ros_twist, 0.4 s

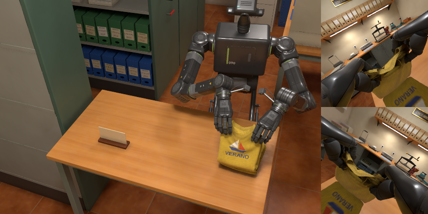R 640 -21 197, 39 15 -91, 92 0 39, 5, tips 16 39 124, 21 59 126, 4 59 126, -13 53 122, -28 54 109. L 667 93 197, 29 -32 -90, -84 37 -40, 4, tips 16 -37 125, 21 -56 127, 5 -55 127, -13 -48 122, -27 -49 109. Base. Camera 1772 -23 1260, -75 -20 -64, -22 98 -5

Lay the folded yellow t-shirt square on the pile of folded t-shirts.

right_twist: {linear: {x: -0.064, y: 0.015, z: -0.033}, angular: {x: -0.05, y: -0.21, z: 0.01}}
right_gripper: {position: 0.000}
right_thumb: {thumb_x: 0.000, thumb_y: 0.000, thumb_z: 0.000}
right_index: {index_x: 0.000, index_y: 0.000, index_z: 0.000}
right_middle: {middle_x: 0.000, middle_y: 0.000, middle_z: 0.000}
right_ring: {ring_x: 0.000, ring_y: 0.000, ring_z: 0.000}
right_little: {little_x: 0.000, little_y: 0.000, little_z: 0.000}
left_twist: {linear: {x: -0.068, y: 0.015, z: -0.034}, angular: {x: -0.03, y: -0.21, z: 0.02}}
left_gripper: {position: 0.000}
left_thumb: {thumb_x: 0.000, thumb_y: 0.000, thumb_z: 0.000}
left_index: {index_x: 0.000, index_y: 0.000, index_z: 0.000}
left_middle: {middle_x: 0.000, middle_y: 0.000, middle_z: 0.000}
left_ring: {ring_x: 0.000, ring_y: 0.000, ring_z: 0.000}
left_little: {little_x: 0.000, little_y: 0.000, little_z: 0.000}
cmd_vel: {linear: {x: 0.000, y: 0.000}, angular: {z: 0.000}}
